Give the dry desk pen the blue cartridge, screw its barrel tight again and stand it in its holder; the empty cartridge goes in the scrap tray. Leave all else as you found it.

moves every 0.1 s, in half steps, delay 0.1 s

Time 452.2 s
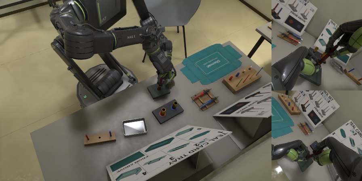C557 R537690396499600500582501443004t515537624i524556626m506557625r490543556l478542551e459614368 L538708397444531424420500559000t516464624i516443625m507454563r490457556l478458551e525716519

R498498501499438498500
R499498502500438500500
R499498502500440500500
R498496501500438500500
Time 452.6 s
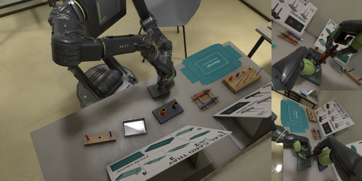C557 R537690396500600500599500488004t515537624i524555626m506557625r490543556l478542551e450616363 L538708397444531424420500559000t516464624i516443625m507454563r490457556l478458551e525716519

R500496500502438499500
R500496500502438499500
R500496500500438500500 L498498501
R498496501499438498500
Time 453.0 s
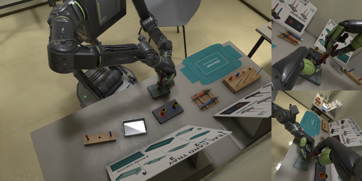C557 R537690396499600500594500533004t515537624i524555626m506557625r490543556l478542551e446621361 L538708397444531424420500559000t516464624i516443625m507454563r490457556l478458551e525716519

R498496501499438498500
R499496502500436500500
R499496502500436500500e535530505
R501496502500438500500t500510497
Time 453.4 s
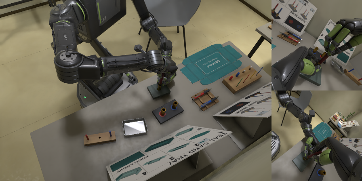C557 R537690396500600501568500573004t515537624i524555626m506557625r490543556l478542551e449632359 L538708397444531424420500559000t516464624i516443625m507454563r490457556l478458551e525716519

R501496502498438499500
R501498502498438499500
R501498502500438500500
R499498502500438500500e557506528
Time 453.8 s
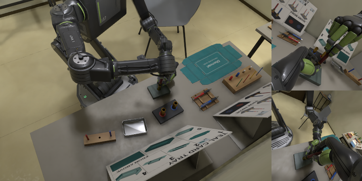C557 R537689396500600500528500596004t515537624i524555625m506557625r490543556l478542551e458637362 L538708397444531424420500559000t516464624i516443625m507454563r490457556l478458551e525715519

R499498502498438501500 Le501504498
R499496502498438501500
R501494502500438500500
R499500502500438500500e554502539 Lt500489497
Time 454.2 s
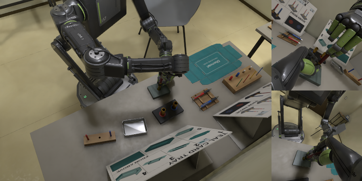C557 R537689396500600501481500598004t515537624i524555625m506557625r490543556l478542551e470638368 L538708397444531424420500559000t516464624i516443625m507454563r490457556l478458551e525716519

R498498501498438501500
R500496500498438501500
R502496501498442501500e544494542
R500498500498454501500 Le500494500
